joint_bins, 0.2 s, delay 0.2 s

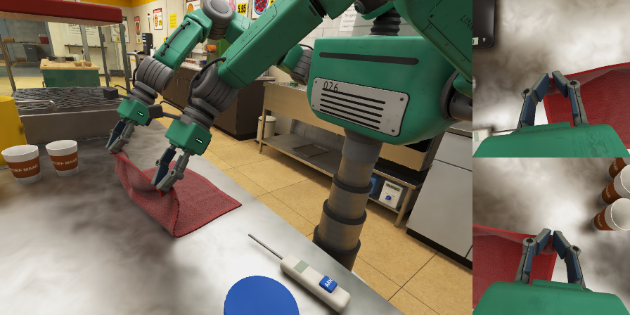R joints 118 24 41 87 -90 -28 50, 699 -201 992, 57 17 -80, 30 -96 0, 5. L joints 126 -14 34 84 -79 -44 106, 623 24 993, 57 17 -81, 30 -95 0, 7. Torso joints 342. Base. Camera 695 468 1248, -43 -81 -40, -89 44 6

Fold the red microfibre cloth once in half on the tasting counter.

125 143 128 155 79 120 169 0 120 129 141 146 104 113 159 18 128 128 128 128
